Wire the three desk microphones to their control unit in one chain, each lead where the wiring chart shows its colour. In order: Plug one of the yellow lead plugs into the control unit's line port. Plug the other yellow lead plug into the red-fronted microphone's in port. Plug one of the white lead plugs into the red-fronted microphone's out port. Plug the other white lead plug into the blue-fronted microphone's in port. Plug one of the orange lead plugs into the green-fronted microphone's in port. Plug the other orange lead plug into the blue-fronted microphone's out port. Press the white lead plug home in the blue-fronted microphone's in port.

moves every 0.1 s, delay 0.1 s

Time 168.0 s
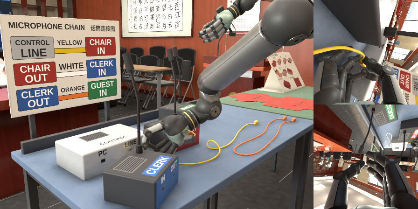C513 R549491570421560490530525408004t500488645i523510647m500510647r477510647e675450606 L487573440416547472455412486000t500500640i523463646m500482649r477520612e564487401

Lt500517507
Lt500523507m500490499
Lt500509503m500490499
Lt500498499m500496500
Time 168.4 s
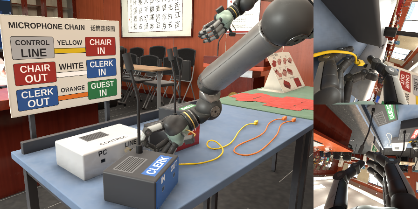C513 R548492570421560490530525408004t500488645i523510647m500510647r477510647e675450606 L487573440416547472455412486026t500516647i523463646m500472649r477520612e564487401

Lt500492498m500499501
Lt500493498m500502501
hold
Lm500504500
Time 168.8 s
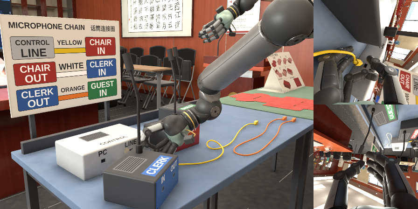C513 R548492570421560490530525408004t500488645i523510647m500510647r477510647e675450606 L487573440416547472455412486023t500510645i523463646m500469649r477520612e564487401

Lm500505500
Lm500505499
hold
Lm500502499
